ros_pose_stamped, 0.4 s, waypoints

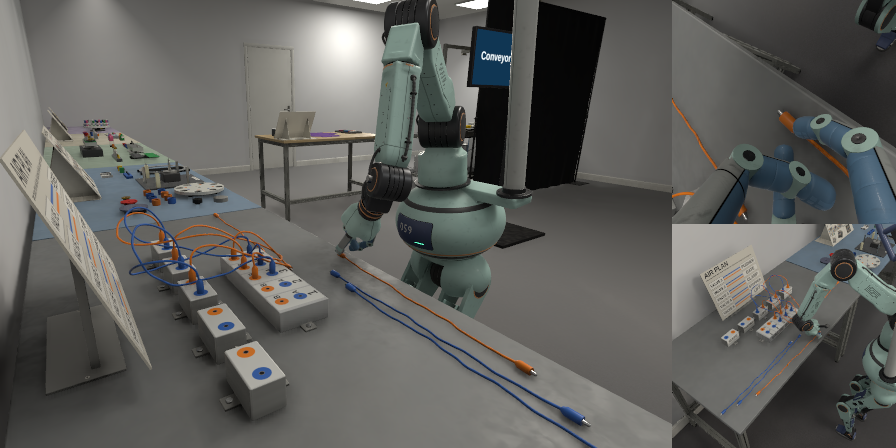R 356 60 41, -5 -66 -75, 5 75 -66, 27, tips 0 29 102, 15 9 146, -15 9 146. Base. Camera 904 837 390, -53 -80 -30, -83 55 1
pose: {position: {x: 0.3564, y: 0.0600, z: 0.0409}, orientation: {x: -0.032, y: -0.935, z: 0.353, w: 0.016}}
gripper: {position: 0.0268}
thumb: {thumb_x: 0.0000, thumb_y: 0.0287, thumb_z: 0.1022}
index: {index_x: 0.0155, index_y: 0.0088, index_z: 0.1463}
middle: {middle_x: -0.0154, middle_y: 0.0088, middle_z: 0.1462}
base: {forward: 0.0000, left: 0.0000, turn_left: 0.000}

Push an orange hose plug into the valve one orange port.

pose: {position: {x: 0.3552, y: 0.0421, z: 0.0205}, orientation: {x: -0.020, y: -0.935, z: 0.353, w: 0.011}}
gripper: {position: 0.0267}
thumb: {thumb_x: 0.0000, thumb_y: 0.0286, thumb_z: 0.1020}
index: {index_x: 0.0152, index_y: 0.0083, index_z: 0.1457}
middle: {middle_x: -0.0149, middle_y: 0.0085, middle_z: 0.1458}
base: {forward: 0.0002, left: 0.0003, turn_left: 0.000}
